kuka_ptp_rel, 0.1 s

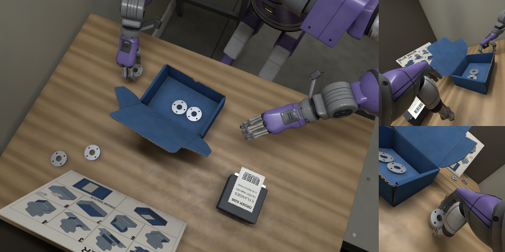R joints 30 59 -6 128 49 -67 19, 447 -269 825, 2 0 -100, 95 30 2, 48, tips 15 15 125, 24 78 126, 6 77 125, -10 42 57. L joints 47 106 -26 142 82 -21 26, 397 201 965, 12 -29 -95, -84 49 -25, 89, tips 15 5 124, 21 -99 125, 4 -99 125, -13 -99 122. Torso joints 368. Base. Camera 724 207 1792, -23 -19 -96, -61 79 -1

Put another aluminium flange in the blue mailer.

R: PTP_REL {A1 1.15, A2 -0.63, A3 -0.99, A4 0.80, A5 -0.78, A6 -1.23, A7 0.94}
R: GRIP(32.4)
R: SET_ring({ring_x 0.0, ring_y -0.7, ring_z 1.1})
L: PTP_REL {A1 0.03, A2 0.05, A3 -0.05, A4 0.02, A5 0.00, A6 0.05, A7 0.01}
L: GRIP(89.1)
